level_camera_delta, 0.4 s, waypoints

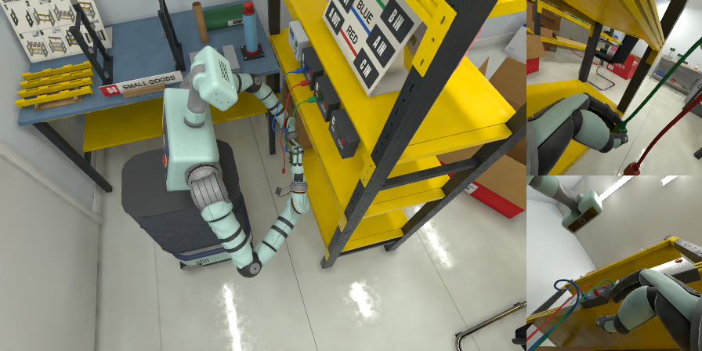R 81 935 646, 2 -14 99, 5 -99 -14, 33, tips 13 17 105, 17 62 105, 3 62 106. L 92 1280 823, -38 41 -83, -92 -9 38, 9, tips 13 -28 104, 19 -49 105, 4 -50 105. Base. Camera 1829, -4 86 50, 100 5 0

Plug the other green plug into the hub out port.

R500500500500500500501t500500500i500500500m500500500 L479495517505499504491t503481493i498512495m500507497 B500500500
